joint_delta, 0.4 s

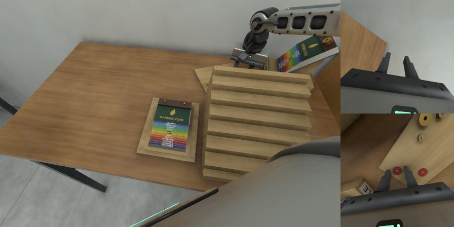R joints 92 68 -115 77 -84 68 -124, 448 -473 20, 0 0 -100, 75 66 0, 36. L joints 110 66 -134 116 164 39 -154, 568 278 194, 96 -15 -23, 23 -4 97, 36. Torso joints 486. Base. Head -23 55. Camera 107 -28 449, 53 -22 -82, -39 -92 0

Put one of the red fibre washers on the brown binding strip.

R503501501502499503501464 B500500500
